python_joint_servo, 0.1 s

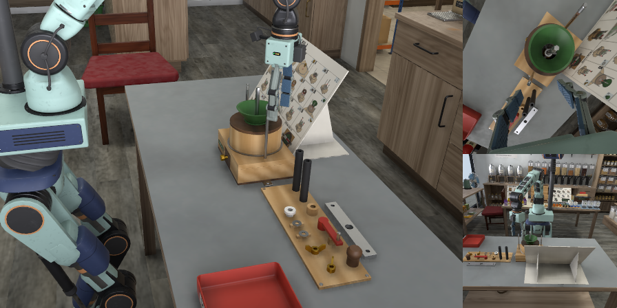R joints 3 38 -20 81 14 64 14, 576 -155 1009, 0 0 -100, 63 77 0, 86. Torso joints 372. Base. Camera 146 -1240 1521, 24 84 -49, 97 -26 2
arm.servo_j([0.050, 0.657, -0.351, 1.410, 0.238, 1.119, 0.249])
arm.gripper.move(0.086)
torso.move(0.372)
base.move(0.000, 0.000, 0.000)

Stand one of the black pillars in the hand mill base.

arm.servo_j([0.134, 0.755, -0.366, 1.258, 0.271, 1.178, 0.279])
arm.gripper.move(0.046)
